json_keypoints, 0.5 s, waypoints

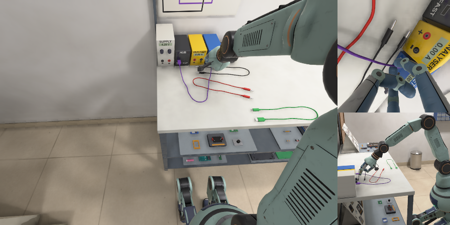R 608 -38 38, 64 -5 -76, 76 -7 64, 15, tips 0 27 100, 9 4 148, -9 3 147. Base. Camera 74 205 451, 55 -4 -84, -7 -100 0
{"arm": {"points": [531.2, -32.0, 129.4, 594.9, -37.2, 26.3, 621.6, -39.7, 48.9], "thumb": [0.0, 27.5, 99.9], "index": [8.8, 4.1, 147.7], "middle": [-8.6, 3.5, 147.5]}, "base": [0.0, 0.0, 0.000]}

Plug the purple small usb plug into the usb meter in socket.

{"arm": {"points": [537.5, -33.6, 128.5, 602.2, -39.0, 26.3, 626.9, -41.2, 47.2], "thumb": [0.0, 27.3, 99.1], "index": [4.2, 5.9, 145.0], "middle": [-4.9, 6.5, 145.7]}, "base": [0.1, 0.0, 0.000]}
